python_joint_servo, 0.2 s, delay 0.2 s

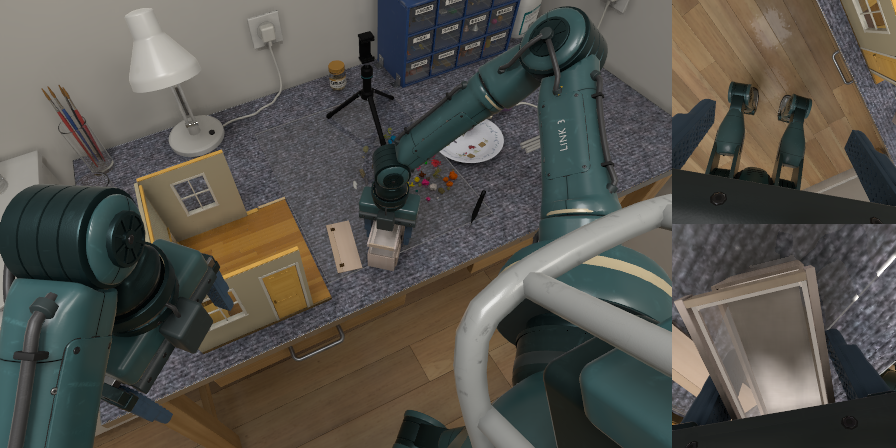R joints -26 119 -12 115 103 -44 108, 335 -434 41, 0 0 -100, -100 -9 0, 68. L joints 113 7 -72 75 109 -115 76, 416 -7 390, 0 0 -100, 0 -100 0, 110. Torso joints 305. Camera 198 72 810, 27 -52 -81, -93 -36 -7
right.servo_j([-0.450, 2.081, -0.204, 2.007, 1.792, -0.771, 1.891])
right.gripper.move(0.068)
left.servo_j([1.979, 0.126, -1.253, 1.308, 1.901, -2.010, 1.323])
left.gripper.move(0.110)
torso.move(0.305)

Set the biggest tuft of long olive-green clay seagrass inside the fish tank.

right.servo_j([-0.436, 2.081, -0.213, 2.005, 1.799, -0.776, 1.882])
right.gripper.move(0.080)
left.servo_j([1.981, 0.129, -1.259, 1.322, 1.903, -1.994, 1.317])
